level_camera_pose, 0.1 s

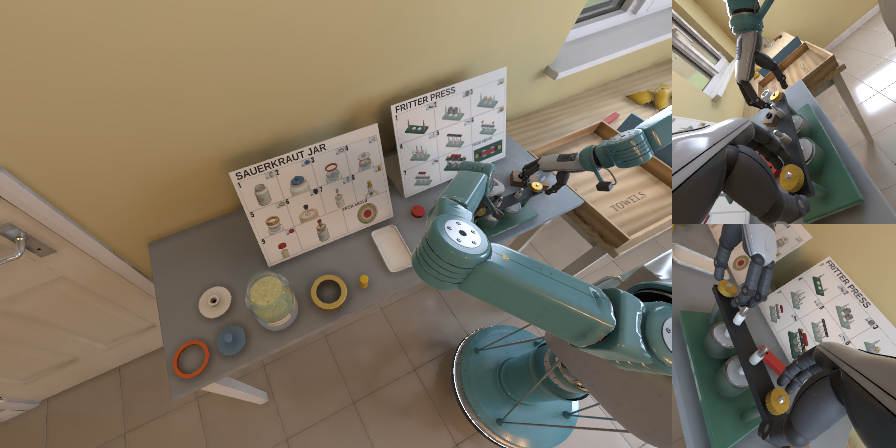R 562 729 589, 1 100 2, -80 0 61, 47, tips 15 16 124, 21 77 126, 4 77 126. L 378 730 512, -1 100 -1, -79 -1 -61, 47, tips 15 -16 124, 21 -78 125, 4 -78 125. Base. Camera 846, -3 84 54, 100 4 0
R641682397501600502420500561047t500500500i500500500m500500500 L594682378499600499421499439047t500500500i500500500m500500500 B500500500

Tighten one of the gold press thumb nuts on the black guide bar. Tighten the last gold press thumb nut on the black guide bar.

R641682397500600501407500538046 L595682378500600500439500421046i500499500
